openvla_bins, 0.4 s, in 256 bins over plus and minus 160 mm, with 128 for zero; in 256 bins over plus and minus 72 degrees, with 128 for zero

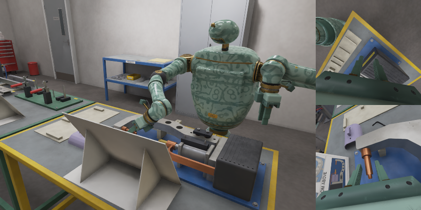R -125 128 971, -68 55 49, 51 -14 85, 38. L 424 59 815, -1 93 36, -10 36 -93, 30. Base. Camera 545, 2 -93 -36

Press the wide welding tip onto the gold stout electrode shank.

151 91 131 121 132 115 88 128 128 128 128 128 128 71 128 128 128
